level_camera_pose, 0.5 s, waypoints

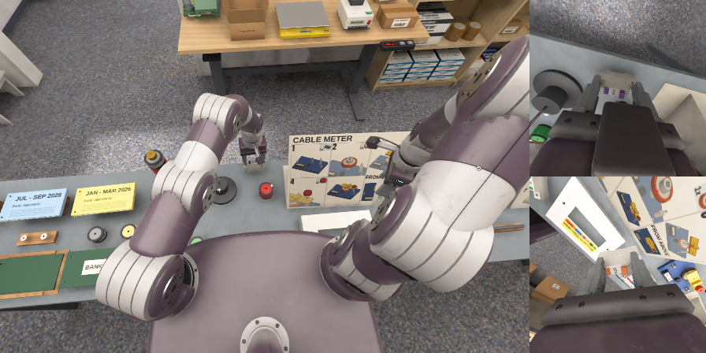R 333 623 299, 0 100 0, 40 0 92, 44. L -45 834 507, 0 100 0, 99 0 15, 59. Base. Camera 904, 0 89 46, 100 0 0
R583656325500600500540500592044 L489708377500600500599500515059 B500500500

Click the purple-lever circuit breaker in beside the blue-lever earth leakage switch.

R583656325500600500540500592034 L489710377500600500599500515019 B501500500
